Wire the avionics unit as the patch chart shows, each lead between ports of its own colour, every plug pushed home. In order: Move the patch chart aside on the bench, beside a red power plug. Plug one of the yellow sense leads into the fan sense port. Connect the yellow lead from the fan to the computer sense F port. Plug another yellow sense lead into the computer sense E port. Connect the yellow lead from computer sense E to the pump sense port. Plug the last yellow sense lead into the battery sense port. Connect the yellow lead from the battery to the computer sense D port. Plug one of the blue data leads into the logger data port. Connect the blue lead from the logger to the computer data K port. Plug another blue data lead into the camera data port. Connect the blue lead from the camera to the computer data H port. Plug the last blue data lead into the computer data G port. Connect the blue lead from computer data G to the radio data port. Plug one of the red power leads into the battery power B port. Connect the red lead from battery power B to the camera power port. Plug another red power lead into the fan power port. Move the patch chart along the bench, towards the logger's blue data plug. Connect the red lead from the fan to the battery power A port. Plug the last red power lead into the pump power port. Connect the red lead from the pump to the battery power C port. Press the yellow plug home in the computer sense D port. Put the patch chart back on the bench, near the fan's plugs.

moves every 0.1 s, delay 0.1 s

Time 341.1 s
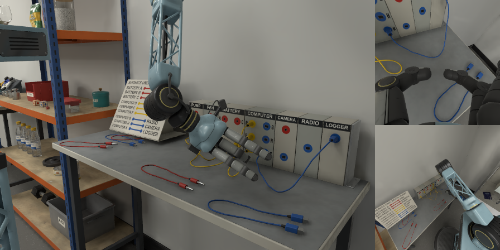C514 R535570449579560511522489403024t500475658i530625657m500522660r470624657e473428498

R521512469497520501500e501507502
R521512468498520502500e501510502
R521513468498521502500e501512503
R521514469497521502500e500515505
R520515472497520502500e499519507
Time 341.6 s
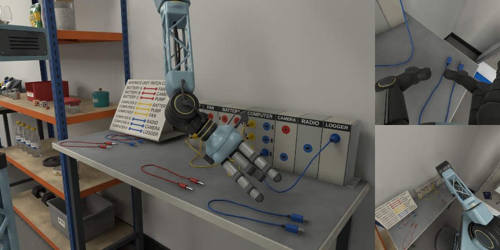C514 R546577432576562481487486402024t500475658i530625657m500522660r470624657e475432497

R516518478498518502500e496525513
R511519486499515502500e494529516
R505513494499510501500e495521512
hold
R500500500
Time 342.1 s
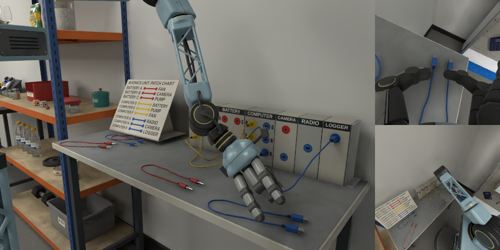C514 R553585421567564461462483409024t500475658i530625657m500522660r470624657e474443501

hold
hold
hold
R500500500
R501500500
hold
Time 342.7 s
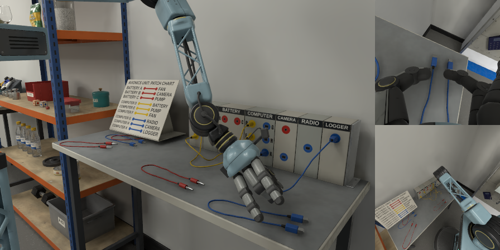C514 R553586421566563459460483410024t500475658i530625657m500522660r470624657e474444502

hold
hold
R512506495500503500500
R523512490500505500500
R523520490500504500500
R515524494500503500500
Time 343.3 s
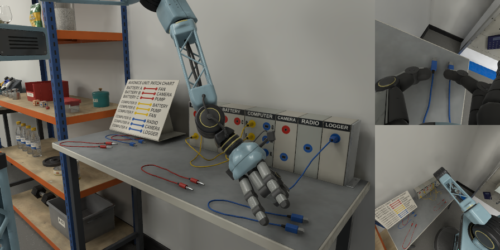C514 R558588419564563457457483411024t500475658i530625657m500522660r470624657e475448501

R506522497
R502517500e499521501
R500509500e499512501
hold
Rt500499501
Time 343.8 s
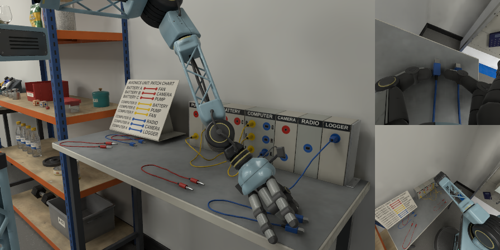C514 R562597417563563455455483412023t500476657i530625657m500522660r470624657e475459500

hold
hold
hold
Rt500501501m500498500
Rt500505501m500495500
hold
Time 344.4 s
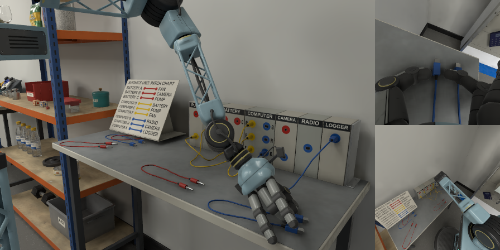C514 R562597417563563456455484412023t500476657i530625657m500522660r470624657e476458499

Rm500495500
Rt500504500m500495500
Rt500504500m500495500
Rt500500499m500499499
Rt500507495i500496503m500488493r500499502
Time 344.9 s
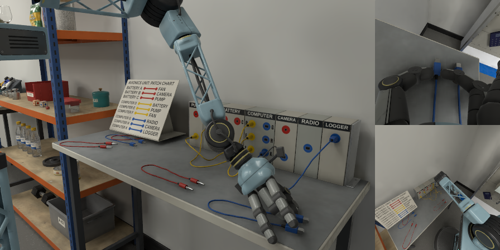C514 R562597418563563456455484412012t500480659i530625657m500516660r470624657e475458499

Rt500514491i500494505m500477485r500497503
Rt500519487i500492506m500470478r500493506
R498501499i500492506m500471479r500493506
R498499499t500521487i500492506m500470479r500492506
R498496499i500492505r500492506
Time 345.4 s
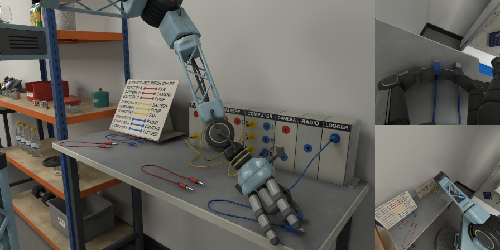C514 R562597417563563455455483412009t500481657i530615664m500514659r470618662e475459500

R498491500i500492505r500492506
R497487502t500517490i500492505m500473483r500492505
R495484503t500514492i500492505m500478487r500492505
R494483503t500510494i500492505m500482490r500492505
R496488503t500509495i500492504m500485492r500492505
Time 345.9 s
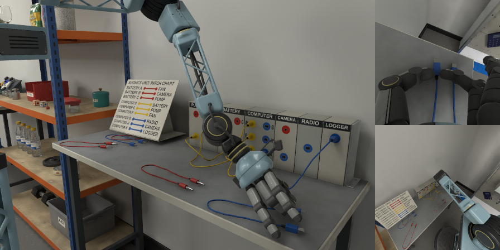C514 R560592418563563455455483412009t500482658i530603672m500514659r470606671e475454500

Ri500492504r500492504
Ri500493503r500496502
hold
R500497499500499500500i500499501r500498500
R499486499500495500500
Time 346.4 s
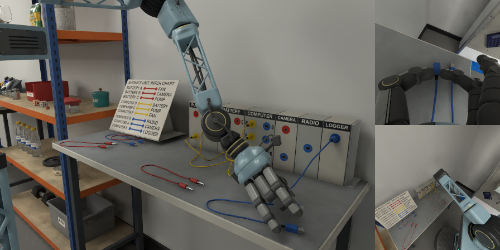C514 R559590418563563455455483412009t500481658i530593676m500514659r470598675e474451501

R499472499501490500500e509462480
R500460498502486499500t500510494m500483491r500499501e512447468
R500455500502483499500t500513493m500480489e512441460
R502455508502481500500t500515491i500501500m500477486e507443463
R504461519503481500500t500516490m500474483r500499500e502451470
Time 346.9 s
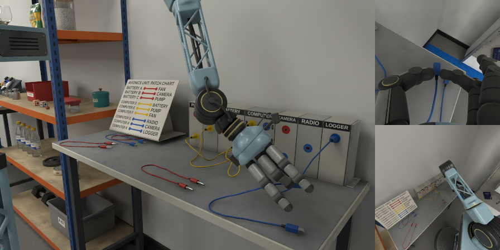C514 R559573419572563470475484405009t500482658i530594677m500514659r470595676e478432490

R507472531503481500500t500518489m500472481e499464480
R509483540503481500500t500520487m500469478
R510493545502481500500
R511497547502481500500
R507500548503480500500e502496492
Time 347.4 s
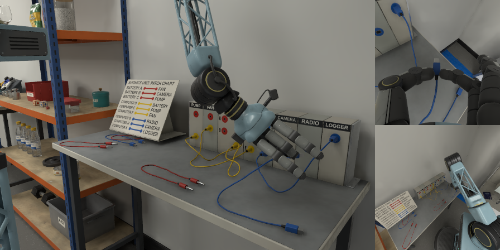C514 R563562435577564495504487401009t500482658i530595677m500514659r470594676e478415482

R503501547503481500500
R495501547503481501500
R488502545502481501500
R479504540502480501500e501500498
R475510536503480501500e503506499
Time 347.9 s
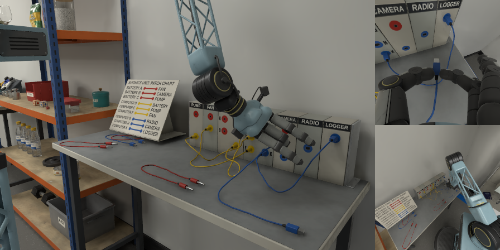C514 R562563462573564524539490408009t500482658i530595677m500514659r470594676e478413480

R487521531503481501500
R504531527502482501500
R518534526502485501500
R524532528501489501500
R524527527501494501500e507532501
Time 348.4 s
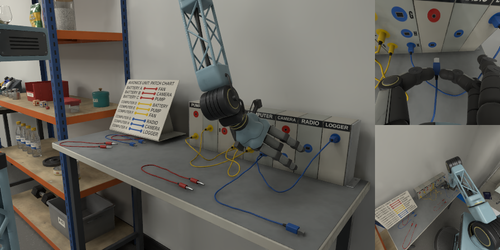C514 R562576478561564546564494424009t500482658i530595677m500513660r470594676e482424478

R522522525
R519518521
R515514516
R508508509
hold
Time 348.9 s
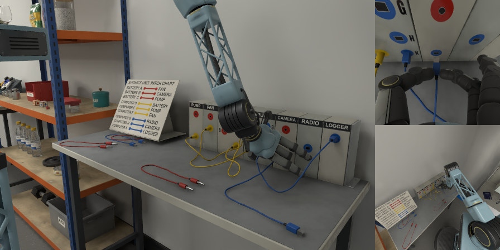C514 R571586489559564549567495426009t500482658i530595677m500513660r470594676e485437478

Rt500517489i500499500m500474482r500498501
Rt500514491i500496501m500478486r500494503
R500500500t500511493i500495502m500483490r500493503
R503501502t500509495m500486492r500498501
R505501505i500500499r500502499
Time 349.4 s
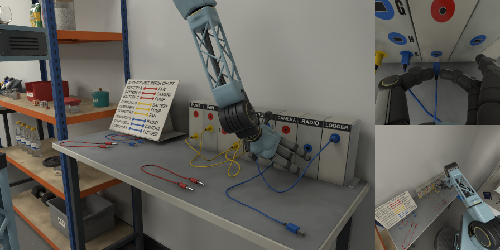C514 R572586489559564549567495426009t500482658i530591678m500513660r470589679e485437479

R506501505
R504500504i500503498r500504498
R503500503
R502500503
R502500503
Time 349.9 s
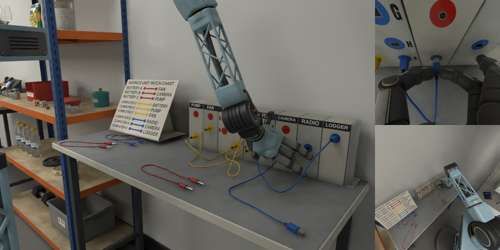C514 R574586491559564549567495426009t500482658i530592676m500513660r470593677e485439479

R502500503
hold
Rt500510494i500502500m500484491r500501500
Rt500509495m500486492
Rt500510494m500484491
R501499501501500499500t500514492m500480487
R501500501505499494500t500516490m500477484
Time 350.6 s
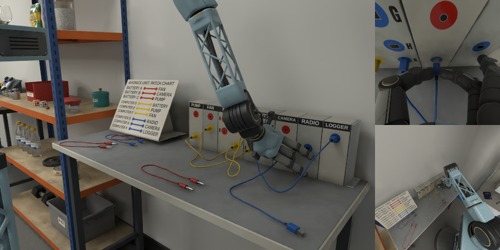C514 R575586492559564549567495426008t500482658i530595676m500513660r470595676e485439479

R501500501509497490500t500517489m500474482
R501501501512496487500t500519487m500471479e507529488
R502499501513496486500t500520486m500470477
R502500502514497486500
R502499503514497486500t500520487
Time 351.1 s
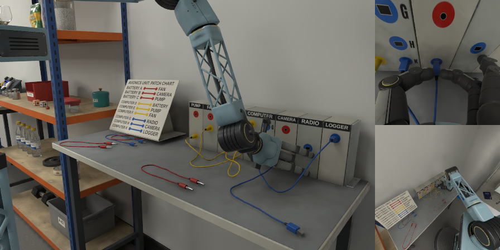C514 R575586492566543561569494428008t500482658i530595676m500514660r470595676e487449474

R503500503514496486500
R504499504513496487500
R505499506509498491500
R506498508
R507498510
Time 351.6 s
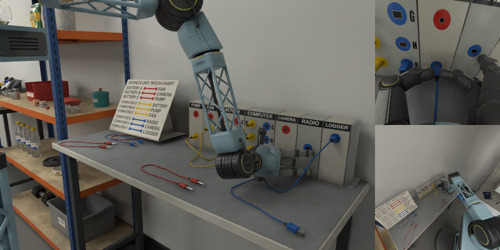C514 R576586493569519570572495430009t500482657i530595676m500514660r470595676e490465465

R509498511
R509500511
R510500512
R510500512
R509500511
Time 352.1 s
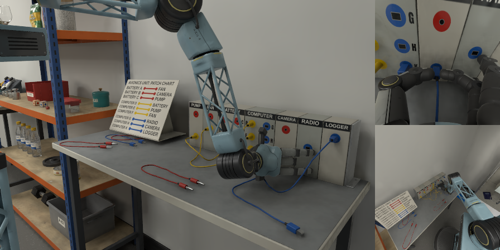C514 R577585494569518570572495430009t500482657i530595676m500514659r470595676e490466464

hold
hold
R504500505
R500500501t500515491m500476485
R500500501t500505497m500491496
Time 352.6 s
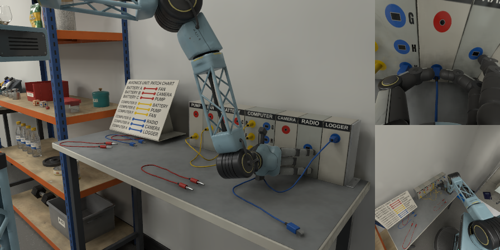C514 R577585494570518569571495430009t500482657i530596676m500514659r470595676e490466465

R500500501t500500499i500499500m500499500
R500500502500499500500t500499500i500499500m500501500
Rt500499500i500501500
Rt500498500i500500501m500501500
Rt500496500i500499500m500503500
Rt500495500i500499500m500504500
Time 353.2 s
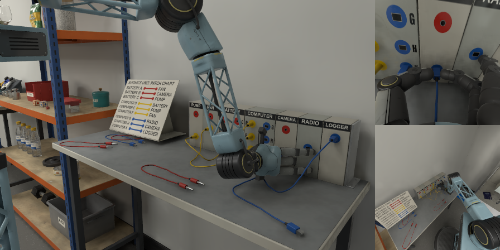C514 R577585494569517570571495430012t500480657i530596676m500516659r470595676e490466465

Rt500497500m500504500
Rt500499500i500499501m500502500
R499500500499499501500
R497496496496499505500i500498501
R494491493492500508500
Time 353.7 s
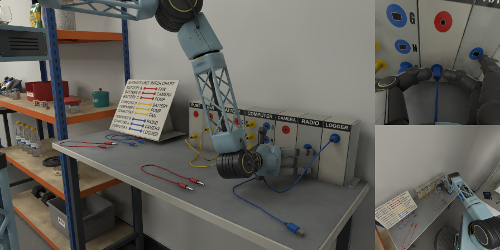C514 R577585494569518570572494431019t500477657i530597676m500519659r470595676e490466465

R492487491489501510500i500501500r500502499
R490487490488501511500i500515492m500501500r500516492
R491487490488500511500t500500501i500520488r500522487e493459518
R491487490488500511500i500520487m500501501r500520486
R491487490489501511500i500515489r500514489
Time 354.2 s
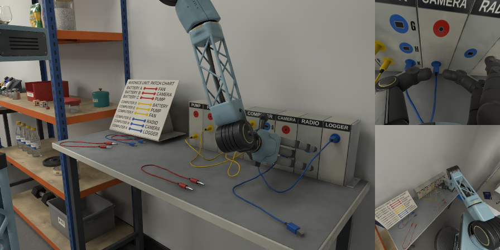C514 R573580489564543564572495431020t500477657i530611668m500520659r470612667e488447471

R491487490489501510500i500510492r500509492
R494492494493500507500r500506495
Ri500503497
R500501499499500501500
Ri500501499
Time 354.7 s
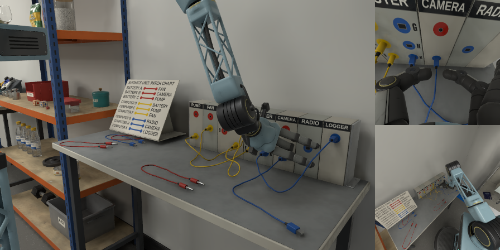C514 R569576486559557557572495431021t500476658i530624658m500521660r470624657e485434476

R498498500t500499500m500502500
R486494498
R473488495
R461481492e491474508
R453478490e490472508
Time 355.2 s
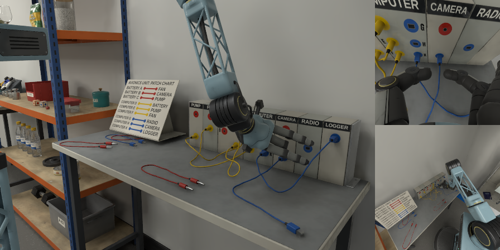C514 R562573484559557557572494431023t500476658i530625657m500522660r470624657e484430477

R450478488e490472505
R451479484
R454482475
R460486468500501501500
R474494467500507501500e502494490
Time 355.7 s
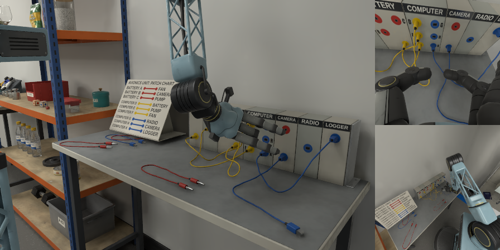C514 R538562475560557556571494430024t500476658i530625657m500523660r470624657e480416478

R487501471500514500500e501499498
R496505476499518500500
R500506477498520500500
R503505477498520500500
R504506478498521500500
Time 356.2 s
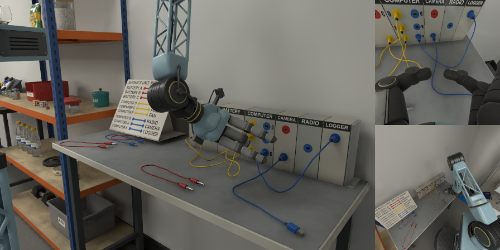C514 R533563461572558537550493414024t500476658i530624657m500523660r470624657e480414477

R506507479498521500500e497503510
R507508479498521501500e496504512
R507508480498521501500e495504514
R508509481498521501500
R509509481498521501500
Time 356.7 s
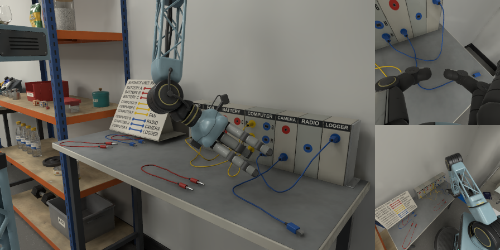C514 R536567449580560508517491402024t500476658i530624657m500523660r470624657e478415481

R509508482498519501500
R505505489499513500500
R502502496
hold
hold
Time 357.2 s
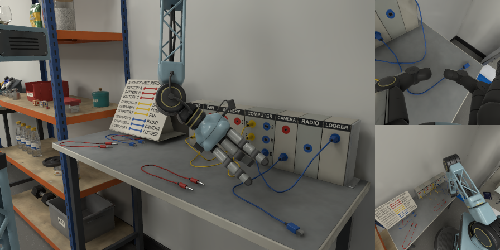C514 R539569443579560490495490401024t500476658i530624657m500523660r470624657e477417484

R503494496499507501500
R505490492499514501500
R507494488499518501500
R508503483499518501500e493506518
R510509480498518502500e495514518
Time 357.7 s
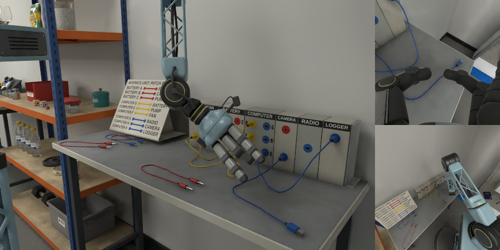C514 R541567439575561475477489403024t500476658i530624657m500523660r470624657e475414488

R510511481498518502500e495517519
R509511481499519501500
R510511481499519501500
R510512481499518502500
R509512482499518502500e487536534
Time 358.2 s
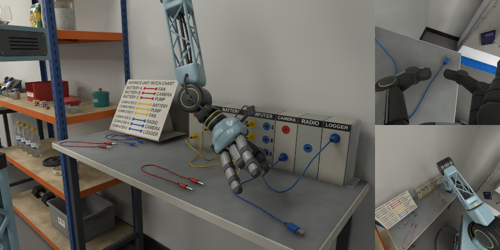C514 R546573428562562452448486416024t500476658i530624657m500523660r470624657e473423496

R507510485499515501500e485538535
R507507491499512501500e487533528
R507506491499510501500e496522511
R507508490500510501500e507511493
R506511487500512501500e520502472
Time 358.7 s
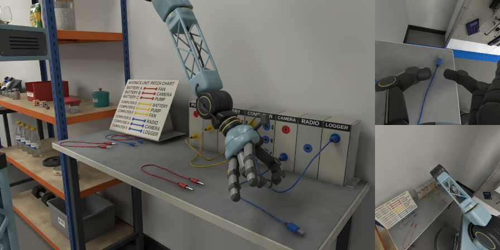C514 R549578421548562438430484430024t500476658i530624657m500523660r470624657e468437508

R507512487500514501500e527498459
R506516488500516501500e531498448
R504518492500516501500
R502512496500510501500
R500505500500504501500
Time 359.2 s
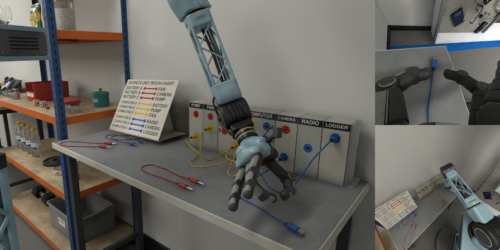C514 R552584416531563429416483448024t500476658i530624657m500523660r470624657e481438488

R499500501
hold
hold
hold
R506505489
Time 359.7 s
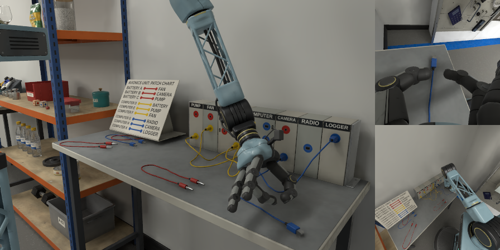C514 R552586415528563428415482451024t500476658i530624657m500523660r470624657e482439485

R512512479
R512521478
R508524487
R503522495
R501516498
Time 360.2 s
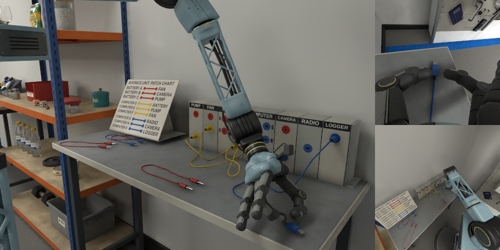C514 R556594408528563428414482452024t500476658i530624657m500523660r470624657e486447479

R501509499
R499504500501499500500
hold
R499502500t500499501
hold
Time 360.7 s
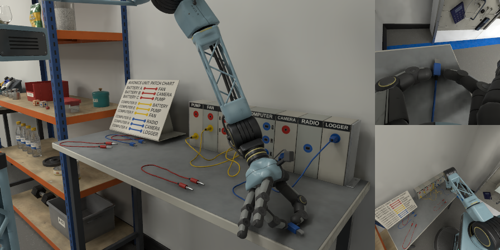C514 R556597408529564429415483451023t500476657i530624657m500523660r470624657e486451478

R498502501
R497501501t500501501m500498500
Rt500505500m500495500
Rm500495500
Rm500495500
Rt500503500m500495500
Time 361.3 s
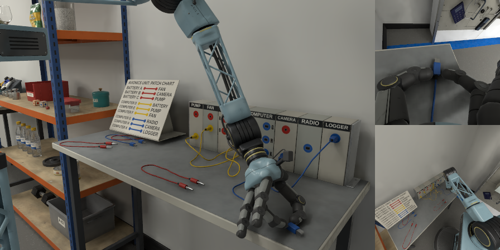C514 R556597408529564429415483451016t500479658i530624657m500518660r470624657e486451479

Rt500503500m500495500
Rt500499499m500499499
Rt500506496i500497503m500488493r500497503
Rt500514491i500493506m500476484r500493505
Rt500520488i500493506m500470478r500493506
Ri500492506m500471479r500492506
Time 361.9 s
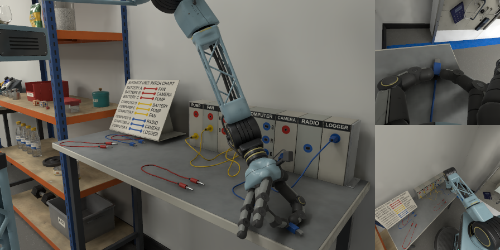C514 R556597408529564428415483451010t500480657i530622660m500514659r470621660e486451479

R499499501t500521488i500492506m500470479r500492506
R499496501t500521487i500492506r500492505
R499491501i500492505r500492505
R498487502t500517489i500492505m500473482r500492505
R497484505t500514492i500492505m500477486r500492505
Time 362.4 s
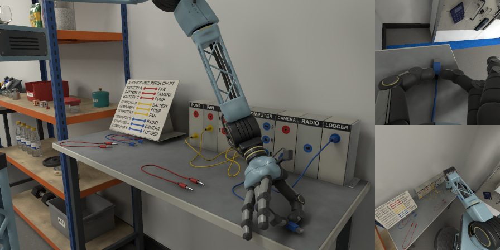C514 R556596408529564428415483451009t500482658i530610669m500514659r470609668e486449479

R496483506t500511494i500492505m500482490r500492505
R497488505t500509495i500491504m500485492r500491504
Ri500496502r500492504
R500500500i500497501r500494503
Ri500497501
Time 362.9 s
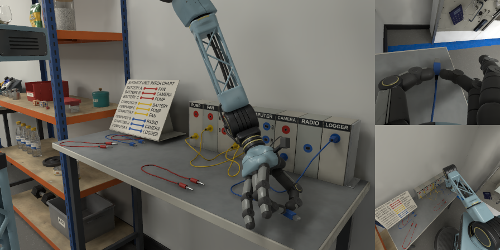C514 R554589410529564428415483450009t500481658i530597676m500514660r470596675e484443481

R500497500499499500500
R500486500500492499500e490492521
R500475500500486499500r500501499e480487539
R498474502501486499500t500510494m500483491
R498481504500489499500t500509495m500485492
